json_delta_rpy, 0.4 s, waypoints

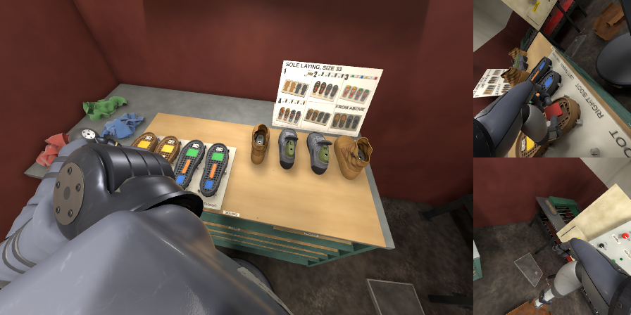R 423 -421 364, 0 0 -100, 91 -42 0, 96, tips 15 -12 123, 21 106 124, 4 106 125, -13 107 122, -28 104 102. L 125 538 68, 24 7 -97, -52 85 -7, 13, tips 18 -27 107, 18 -65 108, 6 -44 64, -10 -42 57, -21 -41 52. Base. Head 45 53. Camera 103 52 642, 42 42 -80, 70 -71 0

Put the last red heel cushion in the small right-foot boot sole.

{"right": {"position": {"x": -0.2, "y": -0.3, "z": 0.0}, "thumb": {"thumb_x": 0.0, "thumb_y": 0.1, "thumb_z": 0.0}}, "left": {"position": {"x": 0.5, "y": -0.4, "z": -5.1}, "rotation": {"roll": -0.7, "pitch": 1.5, "yaw": 0.6}, "grip": 0.00, "thumb": {"thumb_x": -0.1, "thumb_y": -3.6, "thumb_z": -2.2}, "index": {"index_x": 0.7, "index_y": 4.4, "index_z": -1.9}, "middle": {"middle_x": 0.0, "middle_y": 0.0, "middle_z": -0.1}, "ring": {"ring_x": -0.1, "ring_y": 0.2, "ring_z": 0.1}, "little": {"little_x": 0.4, "little_y": 0.7, "little_z": 0.6}}, "base": {"forward": 0.0, "left": 0.1, "turn_left": 0.0}}
